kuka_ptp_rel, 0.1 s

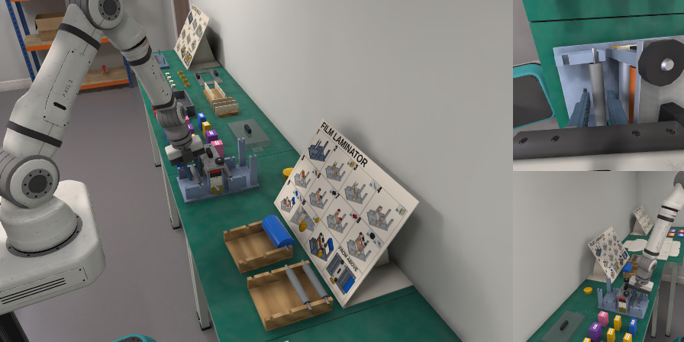R joints -30 37 122 -33 13 157, 488 211 54, 21 -3 -98, 97 -10 21, 25. Torso joints 537. Base. Camera 205 -889 789, 35 76 -55, 90 -43 -3

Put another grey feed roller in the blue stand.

PTP_REL {A1 -0.23, A2 -1.81, A3 0.40, A4 2.62, A5 1.28, A6 -2.48}
